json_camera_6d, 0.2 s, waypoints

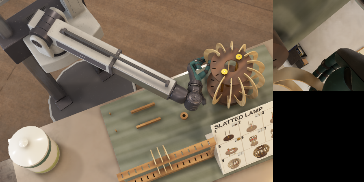R 323 -137 1851, 69 -71 15, -60 -44 67, 19, tips 15 31 122, 24 64 123, 6 64 123, -8 29 64, -17 31 56. Base. Camera 2714, -14 -38 -91
{"arm": {"position": [0.323, -0.137, 1.851], "rotation": [0.405, 0.552, 0.729, -0.598, -0.443, 0.668], "gripper": 0.019, "thumb": [0.015, 0.031, 0.122], "index": [0.024, 0.064, 0.123], "middle": [0.006, 0.064, 0.123], "ring": [-0.008, 0.029, 0.064], "little": [-0.017, 0.031, 0.056]}, "base": [0.000, 0.000, 0.000]}

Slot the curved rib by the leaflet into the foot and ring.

{"arm": {"position": [0.324, -0.136, 1.854], "rotation": [0.405, 0.552, 0.729, -0.598, -0.443, 0.668], "gripper": 0.004, "thumb": [0.016, 0.041, 0.119], "index": [0.023, 0.059, 0.121], "middle": [0.006, 0.059, 0.121], "ring": [-0.008, 0.029, 0.063], "little": [-0.016, 0.031, 0.058]}, "base": [0.000, 0.000, 0.000]}
